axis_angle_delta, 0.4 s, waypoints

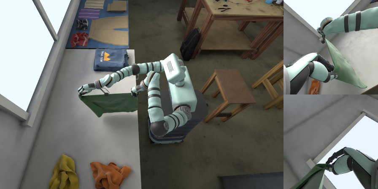R 792 73 1104, 71 23 -67, 64 21 74, 0, tips 11 39 103, 19 48 105, 3 39 103. L 428 87 1103, 0 1 -100, -99 -15 0, 0, tips 14 -29 105, 18 -42 105, 3 -39 105. Base. Camera 475 600 1932, -9 -53 -85, -100 7 6

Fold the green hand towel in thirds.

right position: 0.0 -0.9 -0.9; rotation: -0.20 0.55 0.81 1.1; thumb: 0.7 2.9 -2.0; index: -0.3 -2.1 -1.0; middle: 0.1 -0.6 -0.4
left position: 0.2 -1.6 -0.8; rotation: -0.04 0.08 -1.00 1.2; thumb: 0.5 -3.8 -2.2; index: -0.5 2.6 -1.6; middle: 0.1 1.0 -0.6
base: 0.0 0.0 0.0
